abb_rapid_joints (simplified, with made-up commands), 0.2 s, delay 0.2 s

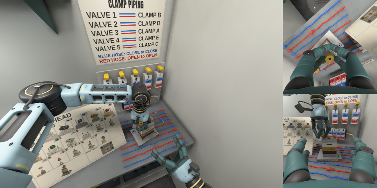R joints -38 37 -22 135 9 9 93, 357 -65 1011, 77 64 7, 64 -77 0, 112, tips 19 -66 131, 19 66 131, -19 66 131, -19 -66 131. L joints 94 30 -97 103 -88 84 158, 439 68 1008, 0 1 -100, 10 100 1, 0, tips 19 6 131, 19 -5 131, -19 -19 131, -19 18 131. Torso joints 758. Base. Camera 138 13 1470, 77 12 -62, 16 -99 0
T_ROB_R: MoveAbsJ [-38.3,36.8,-21.7,134.7,8.6,9.2,93.4], v10, fine, tool0;
T_ROB_R: g_MoveTo 111.7;
T_ROB_R: Set_thumb [18.6,-65.9,131.1];
T_ROB_R: Set_index [18.6,65.8,131.2];
T_ROB_R: Set_middle [-18.6,65.8,131.2];
T_ROB_R: Set_ring [-18.6,-65.8,131.2];
T_ROB_L: MoveAbsJ [94.0,30.0,-97.4,103.4,-88.2,84.2,157.5], v10, fine, tool0;
T_ROB_L: g_MoveTo 0.0;
T_ROB_L: Set_thumb [18.6,5.7,130.7];
T_ROB_L: Set_index [18.6,-5.2,131.1];
T_ROB_L: Set_middle [-18.6,-18.9,130.5];
T_ROB_L: Set_ring [-18.6,18.0,130.6];
Set_torso [757.5];
Set_base [0.0,0.0,0.0];

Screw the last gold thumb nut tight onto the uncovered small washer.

T_ROB_R: Set_thumb [18.6,-65.8,131.2];
T_ROB_R: Set_index [18.6,65.7,131.2];
T_ROB_R: Set_middle [-18.6,65.7,131.2];
T_ROB_R: Set_ring [-18.6,-65.7,131.2];
T_ROB_L: MoveAbsJ [93.5,31.5,-96.9,103.5,-88.6,84.4,127.9], v30, fine, tool0;
T_ROB_L: Set_thumb [18.6,-3.3,126.5];
T_ROB_L: Set_index [18.6,10.1,123.4];
T_ROB_L: Set_middle [-18.6,-5.8,126.1];
T_ROB_L: Set_ring [-18.6,4.1,125.4];
Set_base [0.1,-0.1,0.0];
